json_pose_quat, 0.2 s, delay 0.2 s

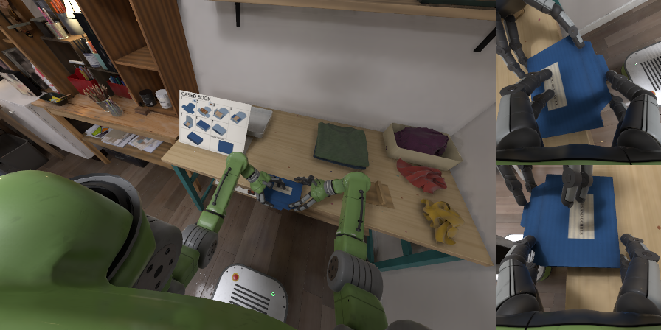R 523 -62 38, -1 67 -74, 100 2 1, 126, tips 19 -72 146, 18 72 146, -18 72 146, -18 -72 146. L 474 30 54, 6 -67 -74, -89 30 -34, 80, tips 18 48 146, 18 -48 147, -18 -48 147, -18 48 147. Base. Camera 103 25 736, 57 21 -79, 34 -94 0
{"right": {"position": [0.523, -0.062, 0.038], "rotation": [0.256, -0.651, -0.669, -0.254], "gripper": 0.126, "thumb": [0.019, -0.072, 0.146], "index": [0.018, 0.072, 0.146], "middle": [-0.018, 0.072, 0.146], "ring": [-0.018, -0.072, 0.146]}, "left": {"position": [0.474, 0.030, 0.054], "rotation": [0.166, 0.497, -0.789, 0.322], "gripper": 0.080, "thumb": [0.018, 0.048, 0.146], "index": [0.018, -0.048, 0.147], "middle": [-0.018, -0.048, 0.147], "ring": [-0.018, 0.048, 0.147]}, "base": [0.000, 0.000, 0.000]}

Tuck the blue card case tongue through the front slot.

{"right": {"position": [0.523, -0.061, 0.036], "rotation": [0.258, -0.653, -0.666, -0.252], "thumb": [0.018, -0.071, 0.147], "middle": [-0.018, 0.048, 0.152], "ring": [-0.018, -0.054, 0.151]}, "left": {"position": [0.472, 0.022, 0.050], "rotation": [0.003, 0.515, -0.823, 0.241], "gripper": 0.081, "thumb": [0.018, 0.048, 0.147], "middle": [-0.018, -0.049, 0.147]}}
